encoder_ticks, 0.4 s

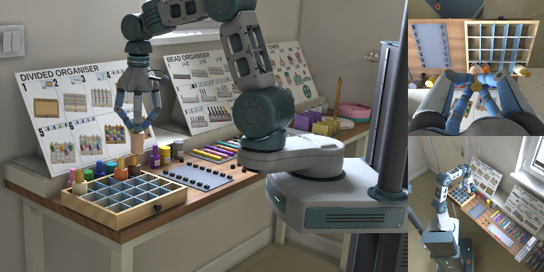R joints -19 61 17 98 1 66 -41, 503 -201 195, -1 0 -100, 100 -2 -1, 18, tips 0 -18 157, 19 0 158, 0 19 157, -18 0 157. Torso joints 589. Base. Camera 512 1222 589, -13 -95 -29, -99 12 5
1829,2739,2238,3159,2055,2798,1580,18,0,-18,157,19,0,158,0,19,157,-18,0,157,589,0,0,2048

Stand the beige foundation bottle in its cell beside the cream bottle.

1812,2614,2325,3033,2045,2834,1730,3,0,-8,152,-1,0,147,0,1,148,-1,0,148,589,0,0,2048
